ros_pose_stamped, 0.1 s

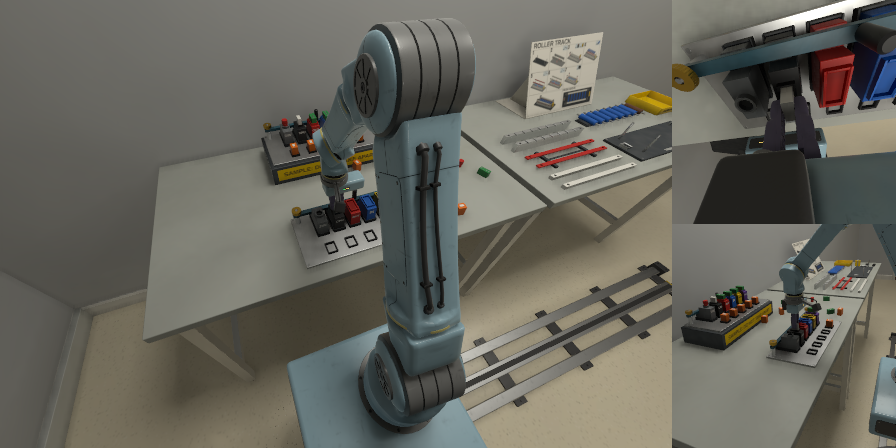R 494 -18 91, 0 0 -100, 0 -100 0, 11. Base. Head -20 50. Camera 11 158 617, 60 -23 -76, -35 -94 0
pose: {position: {x: 0.4942, y: -0.0181, z: 0.0909}, orientation: {x: 1.000, y: 0.002, z: 0.001, w: 0.002}}
gripper: {position: 0.0106}
base: {forward: 0.0000, left: 0.0000, turn_left: 0.000}
head: {pan: -0.358, tilt: 0.872}

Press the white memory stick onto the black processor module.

pose: {position: {x: 0.4943, y: -0.0182, z: 0.0808}, orientation: {x: 1.000, y: 0.001, z: 0.000, w: 0.001}}
gripper: {position: 0.0000}
